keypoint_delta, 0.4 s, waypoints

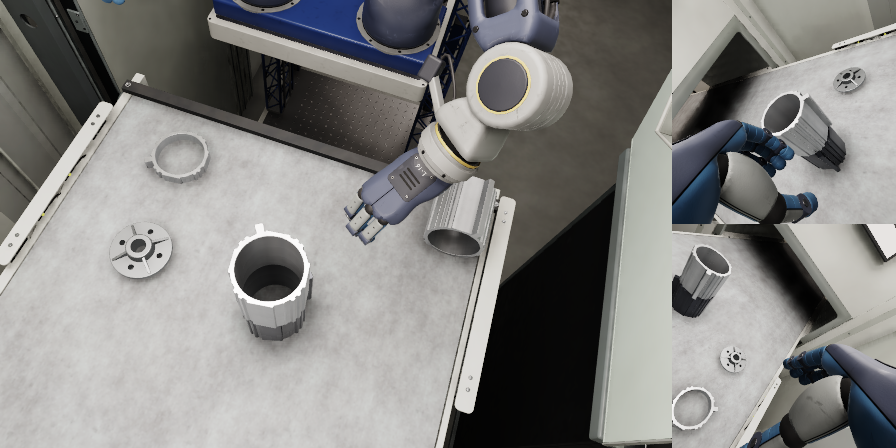R -208 429 529, 0 100 0, -32 0 -95, 81, tips 13 -10 103, 18 89 104, 3 90 105, -11 90 102. L 84 533 272, -5 99 13, 81 -4 58, 37, tips 13 -14 104, 18 -64 105, 3 -64 105, -11 -64 102. Camera 775, 6 90 42, 100 -7 0

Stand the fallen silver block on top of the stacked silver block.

R500500500500500500500500500 L542517496536457572559499561t500500500i500499500m500500500r500500500
